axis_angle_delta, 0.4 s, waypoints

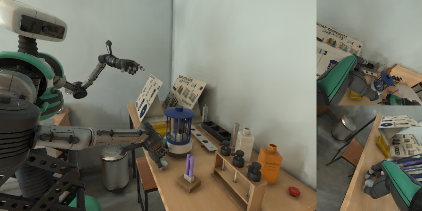R 459 -329 17, 31 -10 -95, 33 95 1, 20, tips 16 29 124, 23 61 125, 6 66 126, -10 41 62, -22 40 56. L 487 51 352, 5 -93 -36, -100 -5 -2, 72, tips 15 12 123, 15 -106 124, 6 -44 74, -10 -40 67, -21 -39 60. Camera 211 -812 442, 42 85 -31, 90 -44 0

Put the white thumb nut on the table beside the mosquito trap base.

right position: 0.0 0.0 0.0; gripper: 2.2; thumb: 0.0 -0.1 0.0; index: 0.0 0.1 0.0; middle: 0.0 0.1 0.0; ring: 0.0 0.0 0.0; little: 0.0 0.0 0.1
left position: 0.0 0.0 0.0; gripper: 7.2; thumb: 0.0 0.0 0.0; index: 0.0 0.0 0.0; middle: 0.0 0.0 0.0; ring: 0.0 0.0 0.0; little: 0.0 0.0 0.1
